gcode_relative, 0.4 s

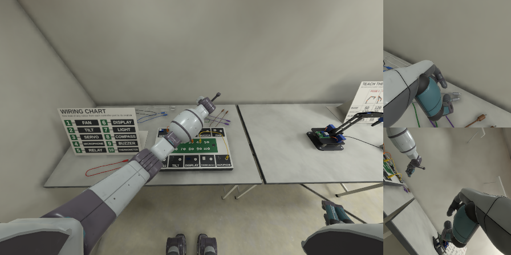R 191 -481 199, 71 -42 -57, 68 23 69, 5, tips 24 40 133, 26 77 136, 9 54 93. L 876 -123 89, 42 -47 -78, -74 -68 2, 9, tips 24 -37 133, 26 -79 136, 9 -54 93. Base. Head 0 51. Camera 134 0 740, 63 0 -78, 0 -100 0

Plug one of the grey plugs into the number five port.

T2 G91 G1 X1.2 Y1.0 Z-45.4 A-1.1 B-1.3 C3.5 S8.4
